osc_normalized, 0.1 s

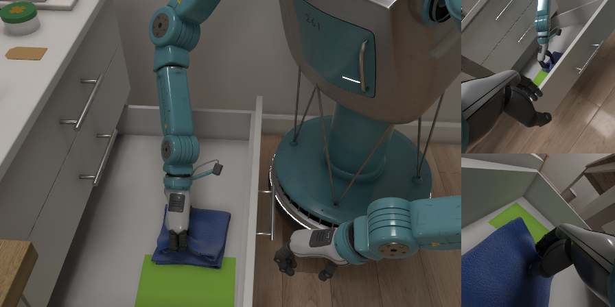R 550 -69 318, 2 2 -100, 75 66 3, 19, tips 16 27 124, 21 62 125, 4 60 125. L 478 234 495, 0 0 -100, -49 87 0, 41, tips 15 -19 124, 21 -74 125, 4 -75 125. Camera 861 479 1227, -45 -54 -71, -76 65 -1

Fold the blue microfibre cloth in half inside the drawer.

[-0.007, -0.005, -0.002, 0.000, 0.000, 0.000, 0.75, -0.003, 0.007, 0.000, 0.000, -0.012, 0.001, 0.000, -0.008, -0.001, 0.000, 0.000, 0.000, 0.000, 0.000, 0.000, 0.15, 0.000, 0.000, 0.000, 0.000, 0.000, 0.000, 0.000, 0.000, 0.000]
